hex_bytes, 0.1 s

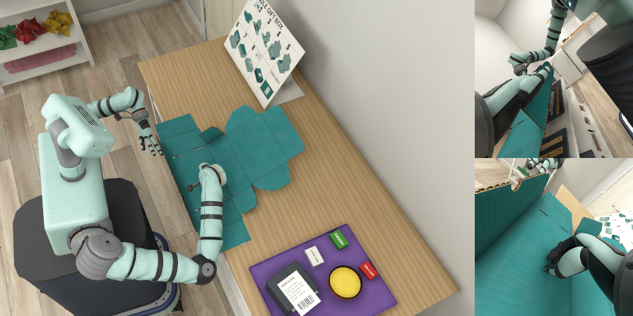R -111 1346 762, -6 100 0, -20 -1 98, 7, tips 11 30 104, 18 50 105, 3 50 105. L -323 1340 890, 12 91 -40, -52 40 76, 24, tips 46 -87 62, 22 -120 81, -3 -128 86. Base. Camera 2202, 1 84 54, 100 -1 0

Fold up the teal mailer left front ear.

800800800800800800C1680080080080080080080080080087E8AC7D181A9076C3B1C80080080080080080081081F817800800800
